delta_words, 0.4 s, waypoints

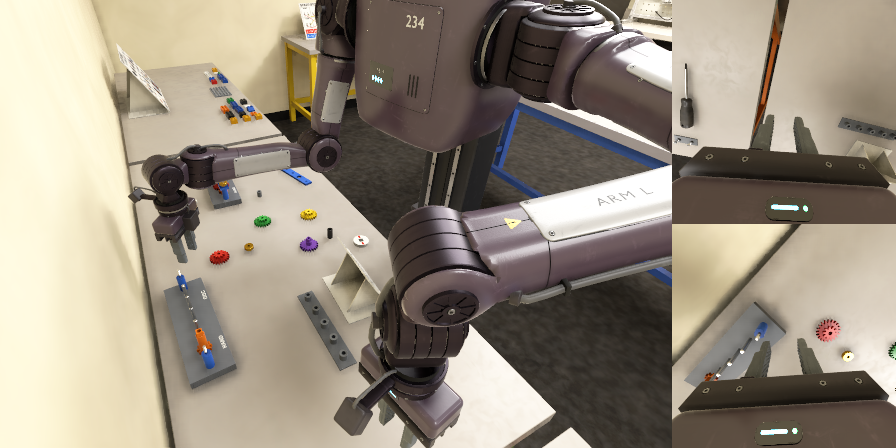R -352 592 679, 1 100 0, 16 0 99, 38. L 80 488 226, 0 100 0, -60 0 80, 28. Base. Camera 699, 0 60 80, 100 0 0

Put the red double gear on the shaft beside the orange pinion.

R right 27 down 24 away 72 ccw 8 open 5 L right 0 tipaway 0 B500500500
